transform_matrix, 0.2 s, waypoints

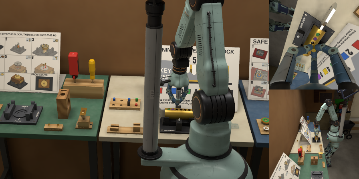R 334 104 119, 0 1 -100, 100 1 0, 7, tips 0 -12 146, 10 5 146, -9 6 146. Base. Camera -1268 193 1163, 85 5 -53, 7 -100 1
matrix: -0.014 1.000 0.004 0.334 1.000 0.014 0.006 0.104 0.006 0.004 -1.000 0.119; gripper: 0.007; thumb: 0.000 -0.012 0.146; index: 0.010 0.005 0.146; middle: -0.009 0.006 0.146
base: 0.000 0.000 0.000

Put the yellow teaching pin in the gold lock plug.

matrix: -0.014 1.000 0.002 0.330 1.000 0.014 -0.001 0.087 -0.001 0.002 -1.000 0.111; gripper: 0.000; thumb: 0.000 -0.003 0.141; index: -0.003 -0.002 0.139; middle: 0.004 -0.002 0.138
